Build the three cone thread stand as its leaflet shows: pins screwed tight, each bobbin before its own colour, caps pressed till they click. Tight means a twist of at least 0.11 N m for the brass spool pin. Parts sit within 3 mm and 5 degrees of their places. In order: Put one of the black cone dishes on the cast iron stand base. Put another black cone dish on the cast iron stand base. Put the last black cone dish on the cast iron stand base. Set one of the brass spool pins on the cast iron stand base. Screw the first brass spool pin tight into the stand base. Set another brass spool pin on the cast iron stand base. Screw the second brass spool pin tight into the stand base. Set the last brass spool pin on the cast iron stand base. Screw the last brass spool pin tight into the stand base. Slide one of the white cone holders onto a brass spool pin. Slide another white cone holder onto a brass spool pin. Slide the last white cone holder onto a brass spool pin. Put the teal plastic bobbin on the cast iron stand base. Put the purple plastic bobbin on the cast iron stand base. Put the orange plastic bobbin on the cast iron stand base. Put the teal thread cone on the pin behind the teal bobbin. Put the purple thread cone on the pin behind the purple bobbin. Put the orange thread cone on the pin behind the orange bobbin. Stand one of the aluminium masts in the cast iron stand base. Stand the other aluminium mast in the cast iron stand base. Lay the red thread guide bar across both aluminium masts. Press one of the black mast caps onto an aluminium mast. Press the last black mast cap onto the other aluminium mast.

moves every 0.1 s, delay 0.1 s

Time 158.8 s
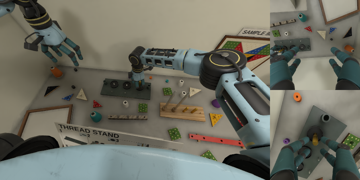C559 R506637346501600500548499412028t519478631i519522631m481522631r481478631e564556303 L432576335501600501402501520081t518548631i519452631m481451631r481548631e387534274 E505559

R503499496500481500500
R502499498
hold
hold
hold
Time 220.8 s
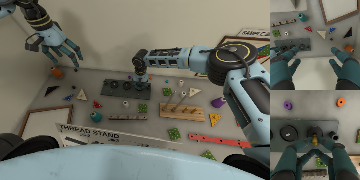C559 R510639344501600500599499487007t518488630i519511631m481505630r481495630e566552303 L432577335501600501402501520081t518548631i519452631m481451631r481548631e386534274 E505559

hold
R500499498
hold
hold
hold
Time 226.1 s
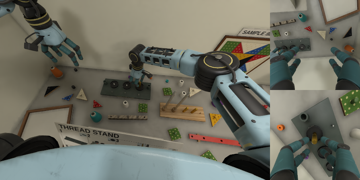C559 R506637349500600499458499409028t518478631i519522631m481522631r481478631e561558303 L432576335501600501402501520081t518548631i519452631m481451631r481548631e387534274 E505559

R499499491500447500500e503497499
R501499491500447500500e504498500
R502499491500447500500e505499500
R503500491500450500500e506499500
R503499492500454501500
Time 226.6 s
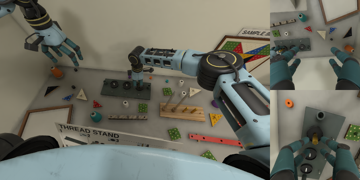C559 R506638347501600499527499404028t518478631i519522631m481522631r481478631e563557303 L432576335501600501402501520081t518548631i519452631m481451631r481548631e387534274 E505559

R503500493500462501500
R503499494500471500500
R503500496500481500500
hold
hold
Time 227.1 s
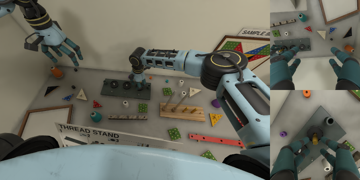C559 R507638345501600500562499421028t518478631i519522631m481522631r481478631e565557303 L432576335501600501402501520081t518548631i519452631m481451631r481548631e386534274 E505559

hold
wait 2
Rt500504500i500494500m500495500r500504500
R501499498
Rt500504500r500504500
Rt500504500i500494499m500495500r500504500
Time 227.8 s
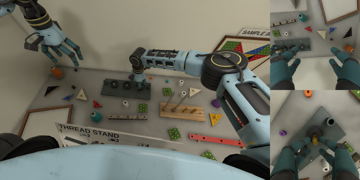C559 R507638345501600500562499422019t518482631i519517631m481518631r481481631e565557303 L432576335501600501402501520081t518548631i519452631m481451631r481548631e387534274 E505559

Rt500504500i500495499m500495500r500504500
Rt500504500i500495500r500504500
Rt500504500i500501500m500495500r500504500
Rt500502500i500501500m500495500r500504500
Rt500499500r500504500
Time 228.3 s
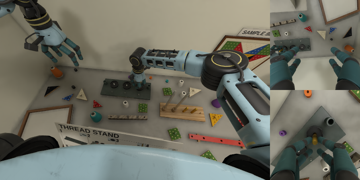C559 R507638345501600500562499422012t518486631i519515631m481511631r481487631e565557303 L432576335501600501402501520081t518548631i519452631m481451631r481548631e387534274 E505559

Rm500495500r500504500
Rm500495500r500504500
Rm500495500r500504500
Rr500504500
Rr500504500
Rt500505498i500492497m500492496r500507496
Rt500515493i500477489m500477486r500522487
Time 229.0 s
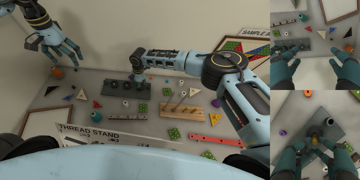C559 R507638345501600499562499422009t518487630i519512630m481504631r481494630e565557303 L432576335501600501402501520081t518548631i519452631m481451631r481548631e387534274 E505559

Rt501500500i500499500m500498499r500503499
R500499499500502500500t500508497i500485494m500484492r500516493
R500499500500506500500t500518491i500472484m500471480r500529481
R500499501500512500500t500524486i500464475m500463471r500536472
R499500502500518500500t500523487i500465476m500464471
R499500502501522500500
R499500502501525500500
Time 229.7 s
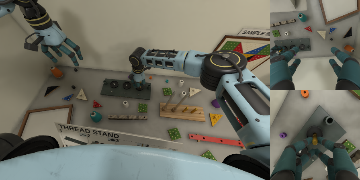C559 R507638345501600499552499414007t518488629i519512630m481504631r481494630e564558303 L432576335501600501402501520081t518548631i519452631m481451631r481548631e386534274 E505559

R500499502501526500500e495499500
R500499502500526500500e495498500
R500499502500526500500
R500499502500527500500
R500499502500527500500
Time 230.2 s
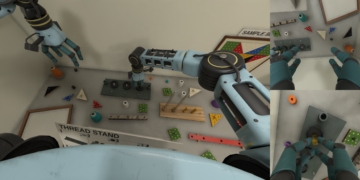C559 R506638346501600499520499402007t517488629i519511630m481504631r481494630e563557303 L432576335501600501402501520081t518548631i519452631m481451631r481548631e387534274 E505559

R500499502500527501500
R501499502501527500500
R501499502501527500500
R501499502501527500500
R502499503500527500500
